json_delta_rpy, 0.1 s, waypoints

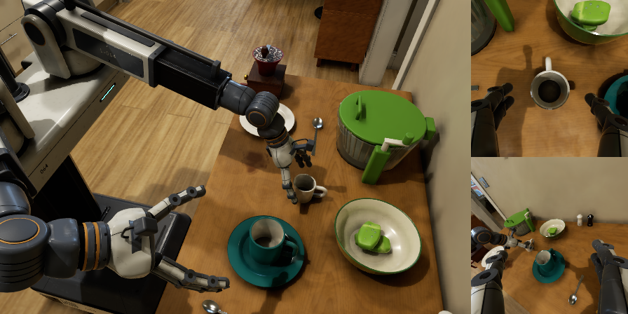R 577 -284 319, 73 52 -44, 46 -85 -24, 126, tips 0 -75 146, 12 74 147, -12 74 147. L 712 66 65, 48 -4 -88, -10 -100 0, 112, tips 0 65 146, 12 -64 147, -12 -64 147. Camera 685 -513 781, -17 64 -75, 97 25 0

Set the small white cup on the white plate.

{"right": {"position": {"x": 0.0, "y": 0.2, "z": -0.5}}, "left": {"position": {"x": 7.0, "y": -0.7, "z": -13.4}, "rotation": {"roll": -0.2, "pitch": 0.3, "yaw": -0.5}, "thumb": {"thumb_x": 0.0, "thumb_y": 0.6, "thumb_z": 0.0}, "index": {"index_x": 0.0, "index_y": -0.1, "index_z": -0.1}, "middle": {"middle_x": 0.0, "middle_y": 0.3, "middle_z": -0.2}}}
